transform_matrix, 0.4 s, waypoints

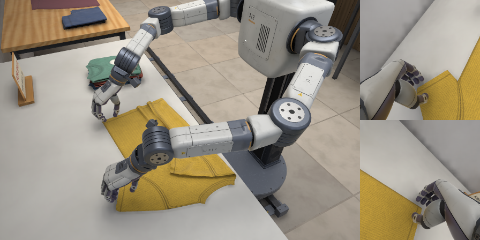R 720 -53 47, 2 0 -100, 99 12 2, 28, tips 15 25 124, 21 68 125, 4 68 125, -12 68 122, -28 71 109. L 759 274 47, 1 -1 -100, -92 40 -1, 30, tips 15 -24 124, 21 -69 126, 4 -70 126, -12 -70 122, -27 -72 109. Base. Camera 795 717 685, -32 -67 -67, -90 43 0
right matrix: -0.119 0.993 0.018 0.720 0.993 0.119 -0.002 -0.053 -0.004 0.017 -1.000 0.047; gripper: 0.028; thumb: 0.015 0.025 0.124; index: 0.021 0.068 0.125; middle: 0.004 0.068 0.125; ring: -0.012 0.068 0.122; little: -0.028 0.071 0.109
left matrix: -0.396 -0.918 0.011 0.759 -0.918 0.396 -0.008 0.274 0.003 -0.014 -1.000 0.047; gripper: 0.030; thumb: 0.015 -0.024 0.124; index: 0.021 -0.069 0.126; middle: 0.004 -0.070 0.126; ring: -0.012 -0.070 0.122; little: -0.027 -0.072 0.109
base: 0.000 0.000 0.000

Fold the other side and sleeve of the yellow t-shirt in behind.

right matrix: -0.118 0.993 0.030 0.721 0.993 0.118 0.002 -0.054 -0.001 0.030 -1.000 0.017; gripper: 0.027; thumb: 0.015 0.026 0.124; middle: 0.004 0.067 0.125
left matrix: -0.395 -0.918 0.029 0.759 -0.919 0.395 -0.015 0.274 0.002 -0.032 -0.999 0.018; thumb: 0.015 -0.023 0.125; little: -0.027 -0.073 0.109
